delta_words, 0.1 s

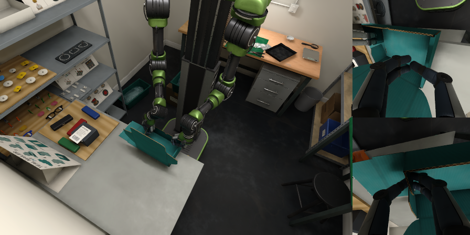R -127 1125 710, -12 98 -18, 83 0 -56, 0, tips 0 -8 145, 12 5 145, -12 7 146. L 61 1064 587, -49 86 14, 72 49 -49, 0, tips 0 6 139, 12 -8 142, -12 -8 142. Base. Camera 1979, 5 80 60, 100 -6 0

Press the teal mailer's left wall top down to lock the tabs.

R down 1t500524486i500481489m500482491 L left 9 up 6 away 5 tipaway 5 cw 1 tipleft 10 open 10t500508507i500496504m500496504 B500500500
